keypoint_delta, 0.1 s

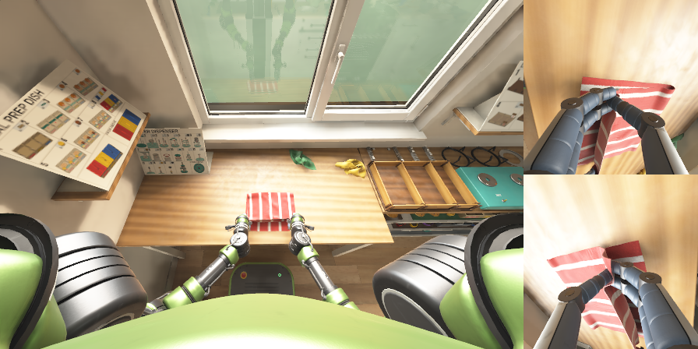R 162 929 284, -3 93 37, -22 35 -91, 0, tips 0 -4 146, 12 4 147, -12 4 147. L -81 930 279, 7 93 37, -13 -36 93, 0, tips 0 3 144, 12 -1 146, -12 -3 146. Base. Head 0 58. Camera 1758, 0 85 53, 100 0 0

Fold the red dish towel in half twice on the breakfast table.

R500503498501502499499504490t500530479i500475485m500475486 L500503499500503494500502494t500490495i500509496m500510495 B500500500
